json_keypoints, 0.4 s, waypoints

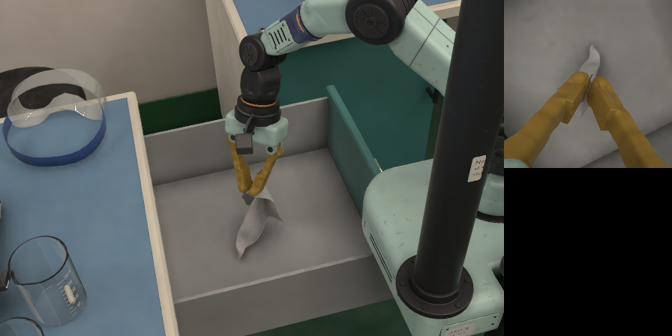R 248 298 146, -22 21 -95, 67 75 1, 2. Camera -449 408 889, 70 -11 -71, -23 -97 -7
{"arm": {"points": [274.2, 273.2, 260.4, 240.6, 289.7, 145.9, 255.1, 306.0, 146.1]}}

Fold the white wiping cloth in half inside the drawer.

{"arm": {"points": [281.4, 266.4, 254.2, 248.2, 284.6, 139.9, 261.6, 299.5, 140.2]}}
